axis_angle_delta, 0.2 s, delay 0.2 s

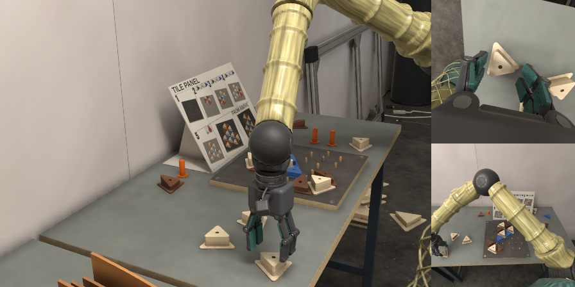R 789 40 60, -1 0 -100, 53 -85 -1, 66. Base. Camera 1224 821 625, -35 -87 -35, -92 38 -3

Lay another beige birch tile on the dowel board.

position: -0.1 -0.1 -0.8; rotation: 0.31 -0.93 0.20 0.3
base: 0.0 0.0 0.0
